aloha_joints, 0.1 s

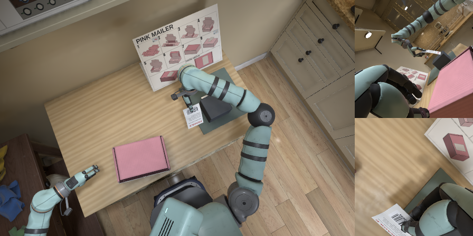R joints 110 67 -80 84 161 -130 93, 493 -231 1056, -72 4 -69, 69 -5 -72, 0, tips 12 32 104, 16 40 105, 4 41 104. L joints 24 97 -14 114 -29 54 86, 438 243 1014, 15 -55 -82, -21 79 -57, 17, tips 13 -25 105, 18 -54 105, 4 -54 105. Torso joints 182. Base. Camera 262 -54 1940, 24 -12 -96, -45 -89 0
[0.420, 1.700, -0.238, 1.994, -0.503, 0.936, 1.504, 0.21, 0.013, -0.025, 0.105, 0.018, -0.054, 0.105, 0.004, -0.054, 0.105, 1.928, 1.176, -1.392, 1.465, 2.807, -2.273, 1.625, 0.00, 0.012, 0.032, 0.104, 0.016, 0.040, 0.105, 0.004, 0.041, 0.104, 0.182, 0.000, 0.000, 0.000]

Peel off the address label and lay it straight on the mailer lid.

[0.420, 1.700, -0.238, 1.994, -0.502, 0.936, 1.504, 0.21, 0.013, -0.024, 0.105, 0.018, -0.055, 0.106, 0.004, -0.054, 0.105, 1.948, 1.149, -1.401, 1.522, 2.811, -2.219, 1.694, 0.00, 0.014, 0.052, 0.095, 0.016, 0.029, 0.100, 0.004, 0.037, 0.102, 0.182, 0.000, 0.000, 0.000]
